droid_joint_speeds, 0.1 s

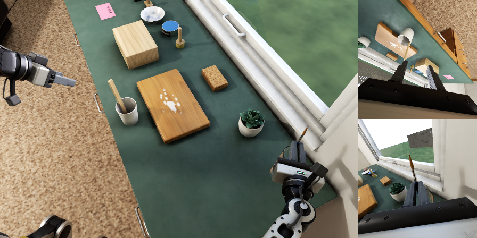R joints 42 75 -48 54 -14 28 -88, 571 -635 167, 97 5 -23, 5 -100 0, 8. L joints 93 31 -74 106 69 -83 61, 510 47 260, 54 -24 -81, 26 96 -12, 50. Torso joints 323. Camera 154 -461 829, 50 21 -84, 35 -94 -3

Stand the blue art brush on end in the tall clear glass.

[0.00, 0.00, 0.00, 0.00, 0.00, 0.00, 0.00, 1.00, 0.00, 0.00, 0.00, 0.00, 0.00, 0.00, 0.00, 0.55, 0.000]
